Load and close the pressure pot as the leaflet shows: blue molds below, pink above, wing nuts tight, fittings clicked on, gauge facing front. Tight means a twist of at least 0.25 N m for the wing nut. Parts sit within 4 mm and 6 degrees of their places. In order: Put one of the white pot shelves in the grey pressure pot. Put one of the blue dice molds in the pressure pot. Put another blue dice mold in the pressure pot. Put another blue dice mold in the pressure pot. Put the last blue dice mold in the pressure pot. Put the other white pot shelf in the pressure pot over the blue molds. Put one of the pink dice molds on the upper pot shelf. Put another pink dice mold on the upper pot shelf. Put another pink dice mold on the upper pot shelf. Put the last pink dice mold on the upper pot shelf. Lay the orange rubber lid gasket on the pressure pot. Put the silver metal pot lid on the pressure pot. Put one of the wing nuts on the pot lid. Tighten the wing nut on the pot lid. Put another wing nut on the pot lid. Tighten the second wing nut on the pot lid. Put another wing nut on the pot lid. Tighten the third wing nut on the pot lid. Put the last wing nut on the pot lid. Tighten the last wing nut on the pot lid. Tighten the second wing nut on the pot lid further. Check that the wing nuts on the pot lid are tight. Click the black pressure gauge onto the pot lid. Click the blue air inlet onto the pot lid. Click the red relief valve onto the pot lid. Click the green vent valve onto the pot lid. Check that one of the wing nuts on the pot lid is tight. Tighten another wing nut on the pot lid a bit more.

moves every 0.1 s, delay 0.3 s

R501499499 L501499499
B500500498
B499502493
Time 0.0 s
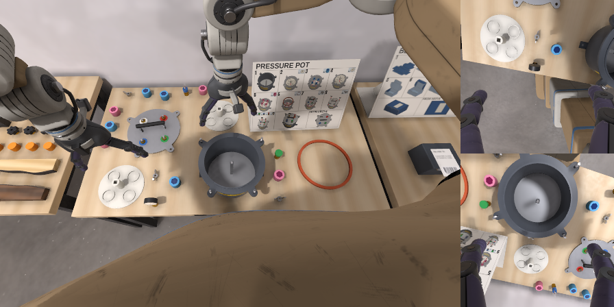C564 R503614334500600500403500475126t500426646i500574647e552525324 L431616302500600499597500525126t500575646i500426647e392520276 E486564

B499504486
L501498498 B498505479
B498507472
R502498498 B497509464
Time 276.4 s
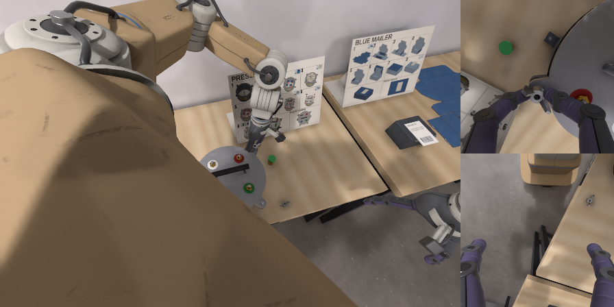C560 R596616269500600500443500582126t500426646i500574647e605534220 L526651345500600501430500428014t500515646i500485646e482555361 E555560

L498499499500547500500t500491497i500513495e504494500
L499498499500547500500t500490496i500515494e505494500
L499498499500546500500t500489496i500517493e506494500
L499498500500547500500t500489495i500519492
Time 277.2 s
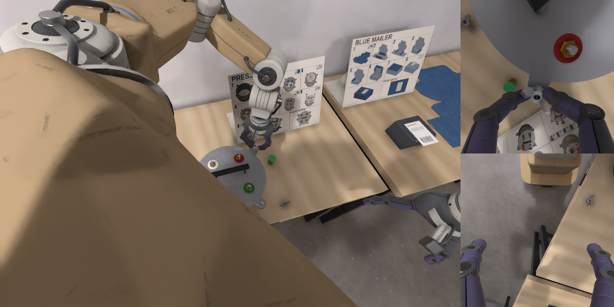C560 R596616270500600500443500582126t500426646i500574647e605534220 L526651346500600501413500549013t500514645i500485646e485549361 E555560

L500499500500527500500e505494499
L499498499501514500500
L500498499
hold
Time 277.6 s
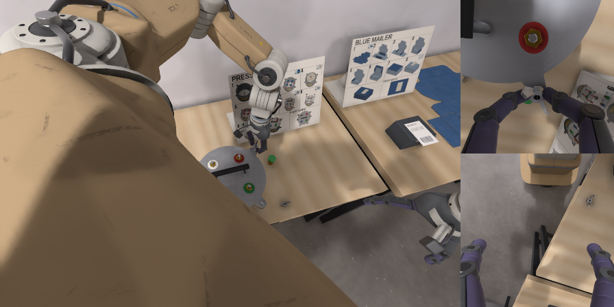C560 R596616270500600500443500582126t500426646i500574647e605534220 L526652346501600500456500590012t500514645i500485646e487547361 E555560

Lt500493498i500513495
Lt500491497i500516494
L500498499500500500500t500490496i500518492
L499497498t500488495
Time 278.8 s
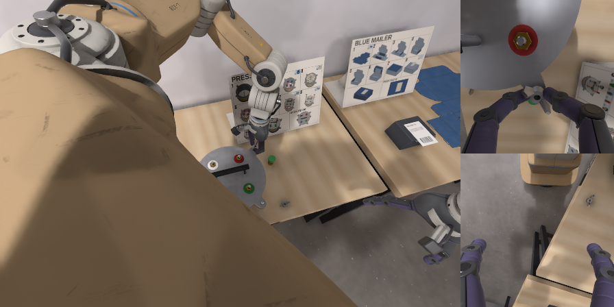C560 R596617270500600500443500582126t500426646i500574647e605534220 L526652346501600501463499593014t500515645i500485646e487547361 E555560

hold
hold
L499499499500507500500
L499499499500516500500
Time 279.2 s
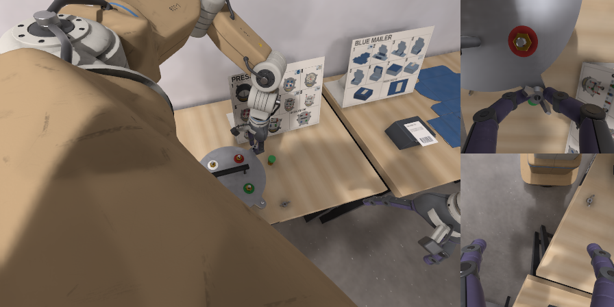C560 R596617270500600500443500582126t500426646i500574647e605534220 L525652346501600501463499593014t500515645i500485646e487547361 E555560

L500498499500525500500
L500498500500531500500
L500499500500534500500t500494498i500510497
L500499499500535500500t500492498i500512496
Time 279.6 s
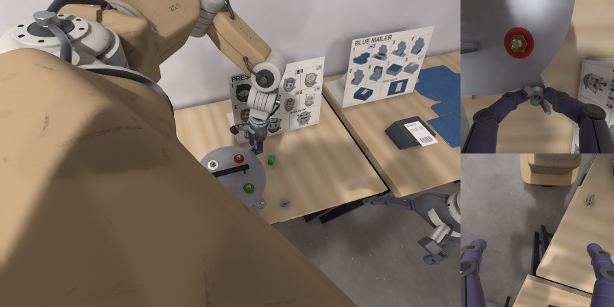C560 R596617270500600500443500582126t500426646i500574647e605534220 L525652346501600501474500596014t500515645i500485646e487547361 E555560

L500499499501535500500t500491497i500513495e503501499
L500499500501534500500t500490496i500515494e502502499
L500499500500534500500t500489495i500517493e500503500
L501498500500535500500t500488495i500518492e502501499
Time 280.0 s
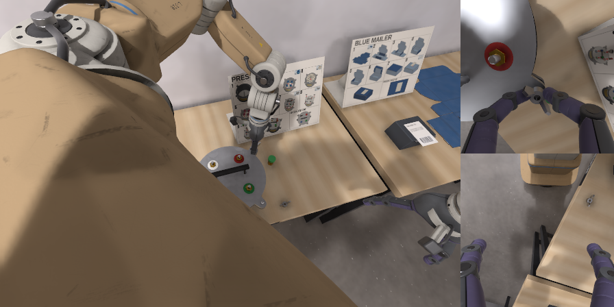C560 R596617270500600500443500582126t500426646i500574647e605535220 L525653346501600500529500596013t500515646i500485646e488546361 E555560

L501497499500535500500
L501498499501534500500e504500499
L501498499501527500500e500504500
L501498499500520500500
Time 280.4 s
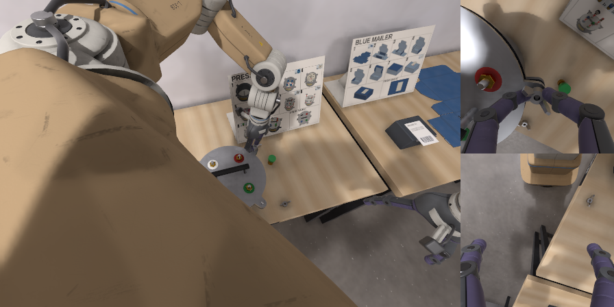C560 R596616270500600500443500582126t500426646i500574647e605534220 L526653347501600500573500569012t500514645i500485646e488546361 E555560

L500498499500511500500
hold
hold
L501498499500509500500
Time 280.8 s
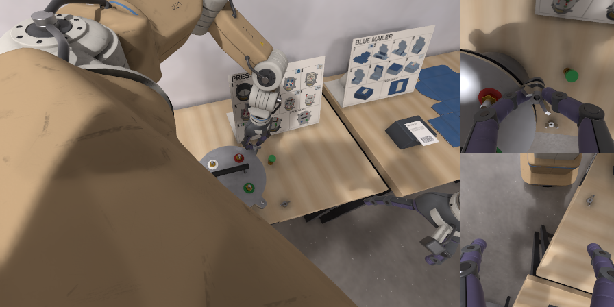C560 R596616269500600500443500582126t500426646i500574647e605534220 L526652347500600500592500538012t500514645i500485646e488546361 E555560

L501498499500519500500
L502498498500530500500e503501499
L502498498500538500500e504501498
L502498498500542500500e505498498
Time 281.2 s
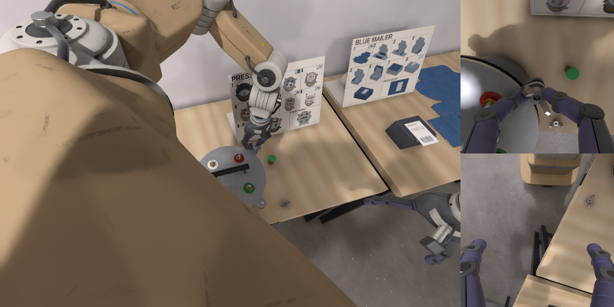C560 R596616270500600500443500582126t500426646i500574647e605534220 L526652347500600500596500528012t500514645i500485646e489545361 E555560

L502499498500544500500e503501499
L502499497500544500500e503502499
L502499497500543500500e502502499
L501499497500544500500e502502499
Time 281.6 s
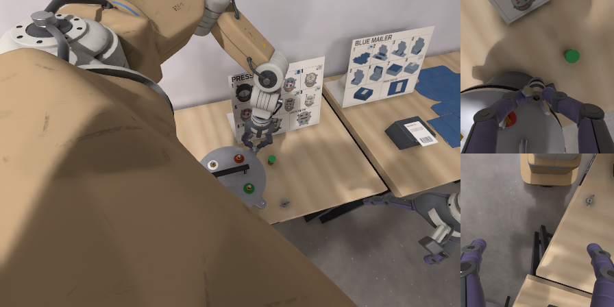C560 R596616270500600500443500582126t500426646i500574647e605534220 L527653347500600500598500480012t500514645i500485646e490546360 E555560

L501499496500544500500e503499499
L501499496500543500500e507496498
L501499496500541500500e507494498
L500499496500535500500e506495498
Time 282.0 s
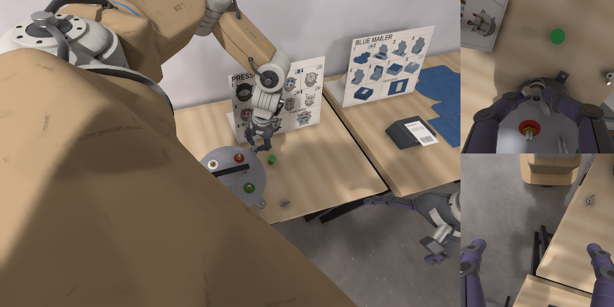C560 R596616270500600500443500582126t500426646i500574647e605534220 L527652346499600500559500419011t500513645i500485646e490546360 E555560

L500499497500525500500
L500499497500513500500
hold
hold
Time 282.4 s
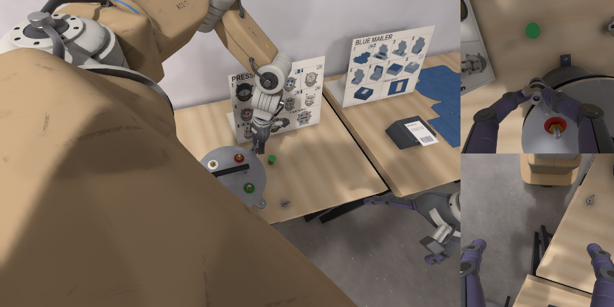C560 R596616270500600500443500582126t500426646i500574647e605534220 L527653346499600501507501400011t500513645i500485646e492544360 E555560

L500499498500493500500t500492497i500513495
L500499498500483500500t500497499i500505499
L500499498500468499500t500501500i500499500
L498499498499456499500t500503500i500497500
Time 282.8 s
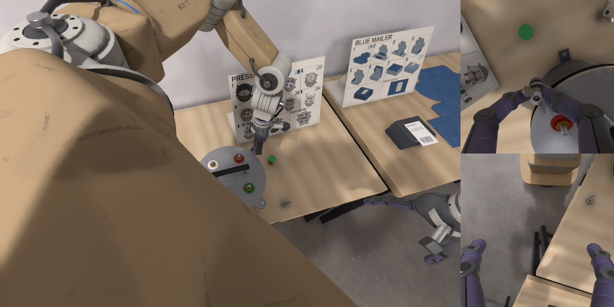C560 R596616269500600500443500582126t500426646i500574647e605534220 L527653345499600501500501400011t500513645i500486646e493544359 E555560

L496499498499450500500t500506500i500495500
L495499498500449501500t500518501i500484500
L497498498500448500500t500522501i500476499
L498498499500450500500i500480499
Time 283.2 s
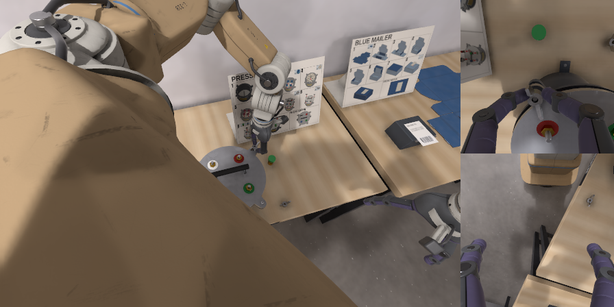C560 R596616269500600500443500582126t500426646i500574647e604534220 L528653346500600500541500409015t500514645i500482647e490546360 E555560

L498498499500450500500i500491500e497505500
L498498499500450500500i500499500
L498499499500450500500i500502501
L499499498500449500500
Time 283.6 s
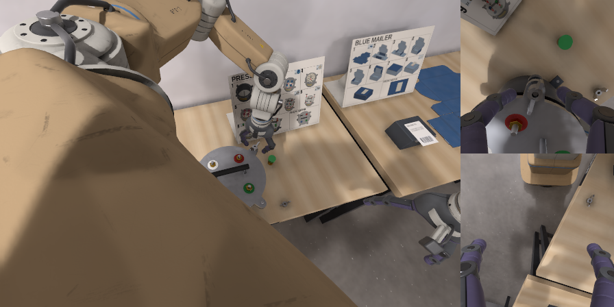C560 R596616270500600500443500582126t500426646i500574647e605534220 L527653346500600499593500463057t500536646i500462646e487549361 E555560

L499498498500449500500
L500498498500450500500i500501500
L500498498500450500500
L499499499500450501500e501505499
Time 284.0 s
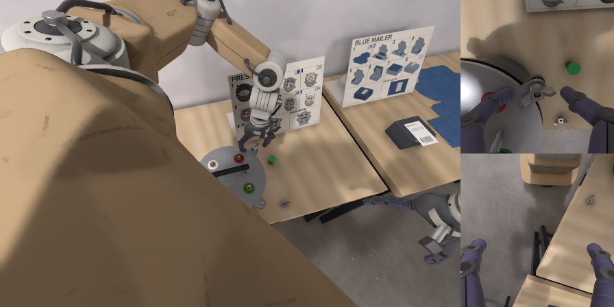C560 R596616270500600500443500582126t500426646i500574647e605534220 L526653346501600499593500537060t500538646i500461647e484552361 E555560

L500499499500450501500e502504499
L500498498500449500500e500506498
L500498498501450500500e499506498
L500498499500450500500
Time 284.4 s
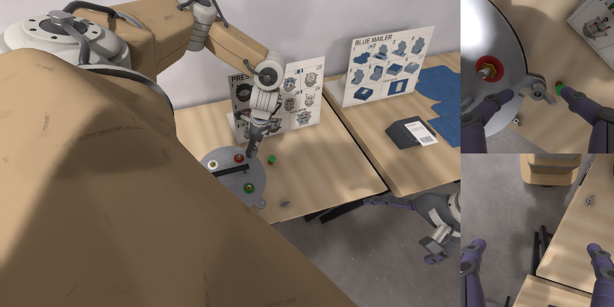C560 R596616270500600500443500582126t500426646i500574647e605534220 L526652346501600500534500594060t500538646i500462647e483555360 E555560

L500498499500450500500
L499498498500449500500
L499499498500449500500
L499499498500451500500
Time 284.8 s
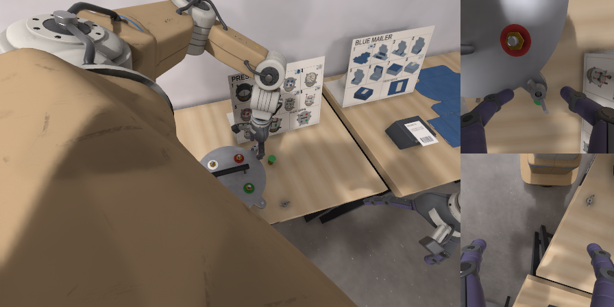C560 R596616270500600500443500582126t500426646i500574647e605534220 L527652346501600500461500592060t500538646i500462647e481558360 E555560

L500498499500459500500
L500498498500469500500
L500498498500483500500
L500498498500494500500
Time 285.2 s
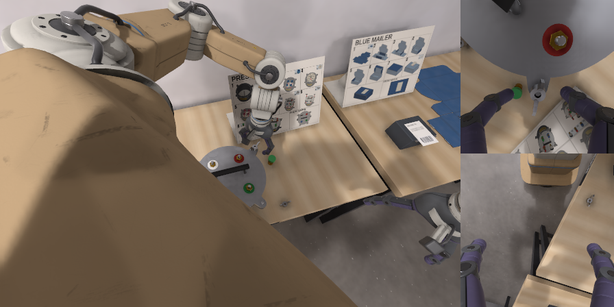C560 R596616270500600500443500582126t500426646i500574647e605534220 L526653346500600500409500542060t500538646i500462647e480561359 E555560

hold
hold
Lt500495500i500505500
hold
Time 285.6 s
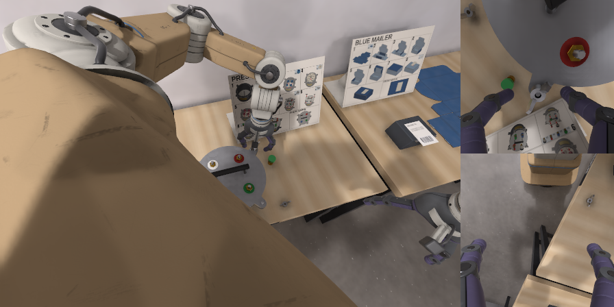C560 R596616270500600500443500582126t500426646i500574647e605534220 L526652346500600500402500521060t500538646i500462647e480562359 E555560

Lt500495500i500505500
Lt500495500i500505500
Lt500495500i500505500
Lt500495500i500505500
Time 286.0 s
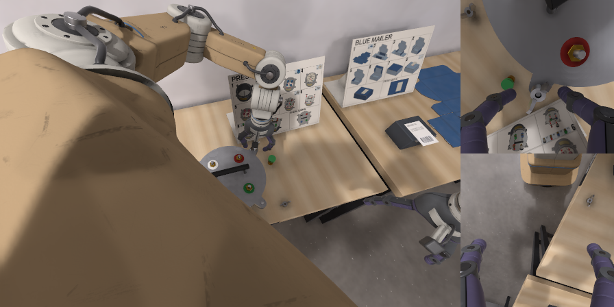C560 R596616270500600500443500582126t500426646i500574647e605534220 L526652346500600500402500521051t500533646i500466647e480561359 E555560

Lt500495500i500506500
Lt500494500i500506500
Lt500495500i500506500
Lt500495500i500506500
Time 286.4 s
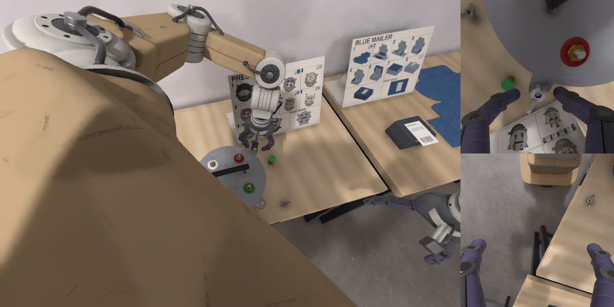C560 R596616270500600500443500582126t500426646i500574647e605534220 L526652346500600500402500521041t500528646i500471647e480561359 E555560

Lt500495500i500506500
Lt500495500i500506500
Lt500495500i500506500
Lt500495500i500506500
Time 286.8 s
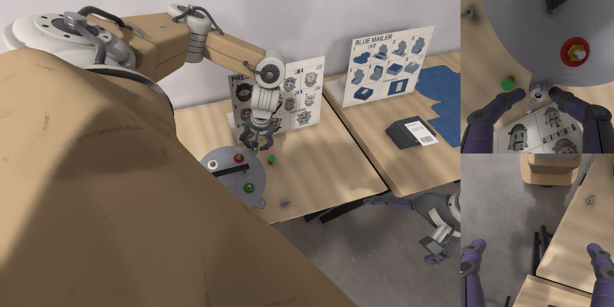C560 R596616270500600500443500582126t500426646i500574647e605534220 L526652346500600500402500521027t500522646i500478647e480561359 E555560

Lt500500499i500506500
Li500503500
Lt500494498i500507497
Lt500489497i500511495
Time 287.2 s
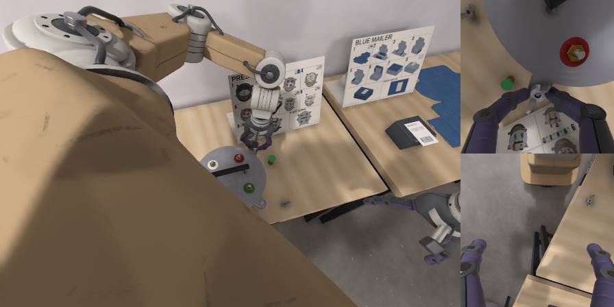C560 R596616270500600500443500582126t500426646i500574647e605534220 L526652346500600500402500521017t500518647i500484647e480562359 E555560

Lt500491497i500508496
Lt500493498i500506497
L500499499501502500500
L500498499501510500500e504496501
L500498498500521500500e504494501
L500499498500535500500t500493498i500509497
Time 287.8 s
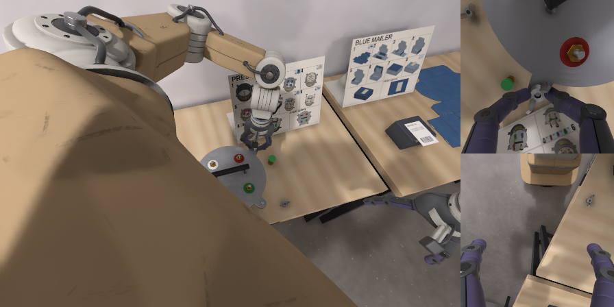C560 R596616270500600500443500582126t500426646i500574647e605534220 L526653346500600500402500522015t500517646i500485646e480562359 E555560

L500499499500545500500i500510497
L500498499500549500500t500492497
L500498499500550500500t500491497i500511496
L500499499500551500500t500490496i500512495
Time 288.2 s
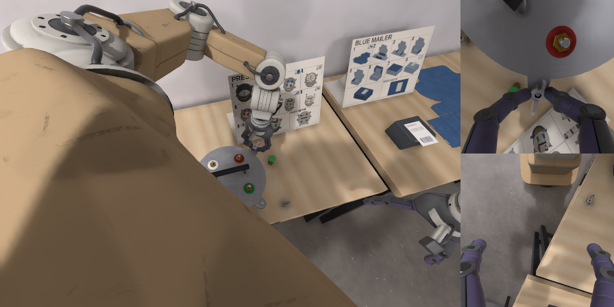C560 R596616270500600500443500582126t500426646i500574647e605534220 L526653346500600501424500565014t500516646i500486646e481560360 E555560

L500499498500551500500t500489496i500514494
L500498498500551500500i500515494e506491501
L500499498500551500500e506491501
L500499498500551499500e505493501
